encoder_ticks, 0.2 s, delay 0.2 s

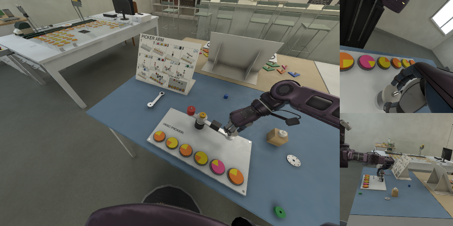R joints 99 62 -107 103 130 -73 -82, 402 -197 109, -1 0 -100, -39 92 1, 31, tips 13 16 104, 20 59 105, 5 60 105, -9 36 47, -18 35 43. Torso joints 637. Base. Camera 126 12 512, 62 12 -78, 19 -98 0
3177,2759,836,3220,3525,1217,1121,31,13,16,104,20,59,105,5,60,105,-9,36,47,-18,35,43,637,0,0,2048

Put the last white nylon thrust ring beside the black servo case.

3141,2755,832,3214,3509,1243,1102,16,13,30,101,19,52,104,5,53,103,-9,36,47,-18,34,43,637,0,0,2048
